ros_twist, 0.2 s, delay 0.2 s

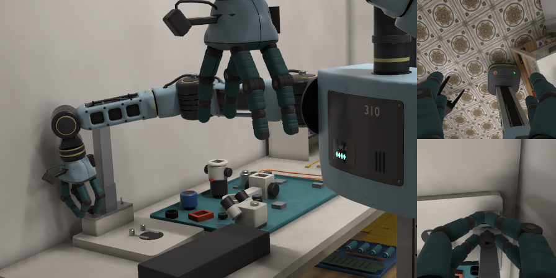R 444 -608 87, -14 -6 -99, 39 -92 0, 0, tips 19 -8 128, 19 4 126, -19 18 131, -19 -17 131. L 495 237 429, 0 0 -100, 0 -100 0, 112, tips 19 66 131, 19 -66 131, -19 -66 131, -19 66 131. Base. Camera 887 901 567, -45 -87 -20, -88 47 -5

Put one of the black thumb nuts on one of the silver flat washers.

right_twist: {linear: {x: -0.002, y: 0.003, z: 0.000}, angular: {x: 0.00, y: 0.00, z: -0.02}}
right_gripper: {position: 0.000}
right_thumb: {thumb_x: 0.000, thumb_y: 0.000, thumb_z: 0.000}
right_index: {index_x: 0.000, index_y: 0.000, index_z: 0.000}
right_middle: {middle_x: 0.000, middle_y: 0.000, middle_z: 0.000}
right_ring: {ring_x: 0.000, ring_y: 0.000, ring_z: 0.000}
left_twist: {linear: {x: 0.000, y: 0.000, z: 0.000}, angular: {x: 0.00, y: 0.00, z: 0.00}}
left_gripper: {position: 0.112}
left_thumb: {thumb_x: 0.000, thumb_y: 0.000, thumb_z: 0.000}
left_index: {index_x: 0.000, index_y: 0.000, index_z: 0.000}
left_middle: {middle_x: 0.000, middle_y: 0.000, middle_z: 0.000}
left_ring: {ring_x: 0.000, ring_y: 0.000, ring_z: 0.000}
cmd_vel: {linear: {x: 0.000, y: 0.000}, angular: {z: 0.00}}
